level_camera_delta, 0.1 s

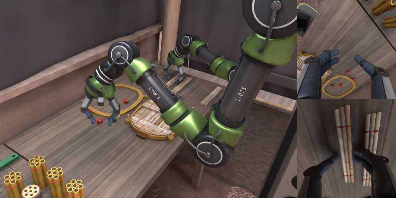R 171 657 1282, 0 100 0, 85 0 -53, 36, tips 0 -27 145, 12 25 146, -12 26 147. L -122 507 682, 0 100 0, -100 0 -8, 36, tips 0 27 145, 12 -26 147, -12 -26 146. Base. Camera 675, 3 53 85, 100 -5 0

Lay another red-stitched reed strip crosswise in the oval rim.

R500501500500500500499t500500501i500500500m500500500 L500500500500500500501t500499500i500500500m500499500 B500500500
